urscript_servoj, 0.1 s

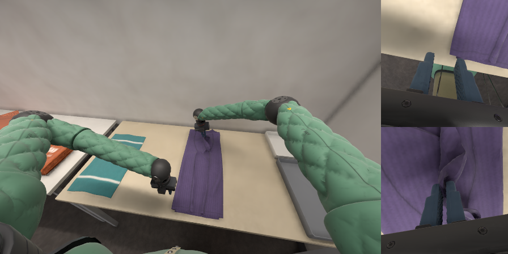R joints 85 9 -119 66 -91 72 -120, 892 2 91, 0 -24 -97, 0 -97 24, 7. L joints 78 51 -118 141 54 -74 96, 407 174 141, 0 0 -100, -1 -100 0, 29. Torso joints 855. Base. Camera 150 16 822, 75 10 -66, 13 -99 0
servoj([1.4865, 0.1566, -2.0804, 1.1543, -1.5802, 1.2588, -2.0993]) # right
rq_move(238) # right
servoj([1.3616, 0.8979, -2.0596, 2.4650, 0.9510, -1.2913, 1.6836]) # left
rq_move(187) # left
set_torso([0.855])
set_base([0.000, 0.000, 0.0000])

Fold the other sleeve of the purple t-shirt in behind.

servoj([1.4866, 0.1523, -2.0809, 1.1512, -1.5806, 1.2625, -2.0981]) # right
rq_move(236) # right
set_base([0.000, 0.000, 0.0002])
